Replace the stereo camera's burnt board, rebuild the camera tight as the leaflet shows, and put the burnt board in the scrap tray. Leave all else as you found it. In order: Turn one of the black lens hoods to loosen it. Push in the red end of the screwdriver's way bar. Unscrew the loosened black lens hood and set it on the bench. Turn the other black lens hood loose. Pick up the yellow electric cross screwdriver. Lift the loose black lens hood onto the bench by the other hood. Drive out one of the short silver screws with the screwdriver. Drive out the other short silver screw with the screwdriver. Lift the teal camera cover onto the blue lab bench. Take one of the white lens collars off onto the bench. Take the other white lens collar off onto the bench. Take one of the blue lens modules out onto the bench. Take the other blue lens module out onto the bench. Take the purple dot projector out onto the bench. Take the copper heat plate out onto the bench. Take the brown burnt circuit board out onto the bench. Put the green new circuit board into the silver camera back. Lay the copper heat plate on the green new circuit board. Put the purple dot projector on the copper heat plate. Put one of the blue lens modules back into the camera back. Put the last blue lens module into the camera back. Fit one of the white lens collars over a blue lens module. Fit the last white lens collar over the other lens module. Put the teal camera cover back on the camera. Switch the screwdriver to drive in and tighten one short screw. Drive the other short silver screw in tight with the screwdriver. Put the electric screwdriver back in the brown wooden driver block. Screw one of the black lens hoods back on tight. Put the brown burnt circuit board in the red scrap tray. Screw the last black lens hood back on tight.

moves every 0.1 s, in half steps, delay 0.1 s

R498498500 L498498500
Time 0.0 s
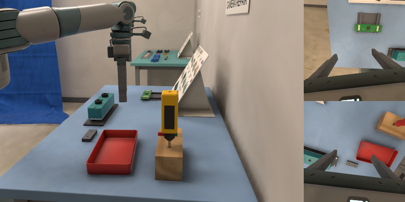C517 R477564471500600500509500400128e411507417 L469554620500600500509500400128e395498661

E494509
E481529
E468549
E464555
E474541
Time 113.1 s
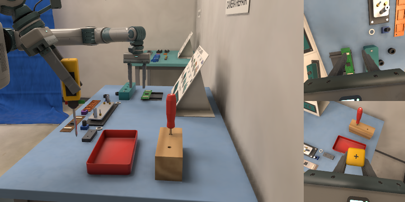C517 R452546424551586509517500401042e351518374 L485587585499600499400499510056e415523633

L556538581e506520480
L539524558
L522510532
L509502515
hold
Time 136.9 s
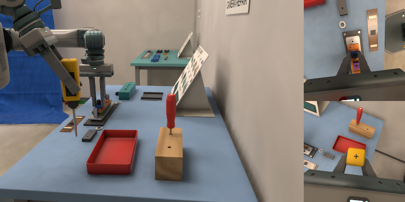C517 R452546424551586509517500401042e351518374 L446588514500600500400500510025e421523596

hold
hold
hold
L498500502500500500515
hold
L498498502
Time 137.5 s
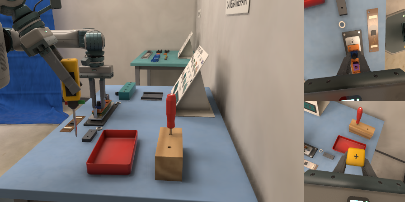C517 R452546424551586509517500401042e351518374 L446589514500600500400500510040e421524596

hold
L498494502
L498480500
L498462502
L496440503
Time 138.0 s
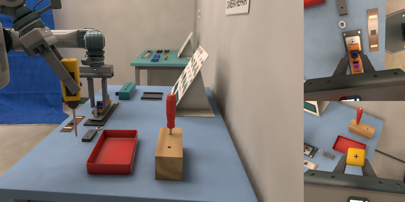C517 R452546424551586509517500401042e351518374 L446588514500600500400500510040e421523596

L496428509
L497440529
L497464558
L497484592
L496492621e490496610
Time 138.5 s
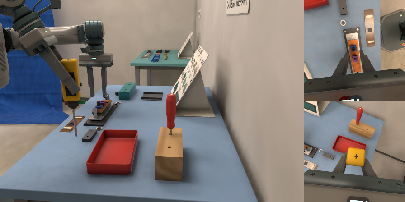C517 R452546424551586509517500401042e351518374 L446577519500600500400500510040e421518599

L495496637
L495500644
L494514642
L495530637
L496548631
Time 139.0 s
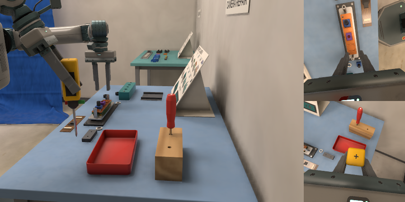C517 R452546424551585509517500401042e351518374 L445578546500600500400501510040e417518623

L496556621
L494550599e467530582
L495534572e474516558
L496516544
hold
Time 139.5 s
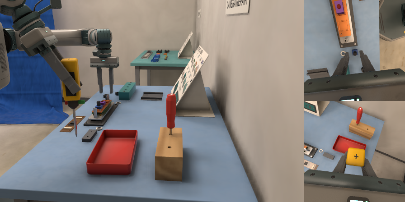C517 R452546424551586509517500401042e351518374 L445587566500600500400500510040e410524643

hold
hold
hold
L498514502
L498532500
L498550500
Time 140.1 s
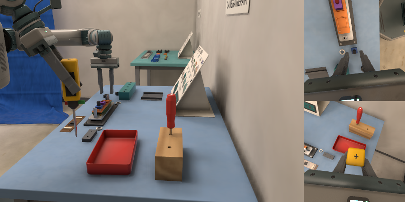C517 R452546424551586509517500401042e351518374 L445589568500600500400500510040e409525645

L498558500
L498550500
L496536501
L496520503
hold
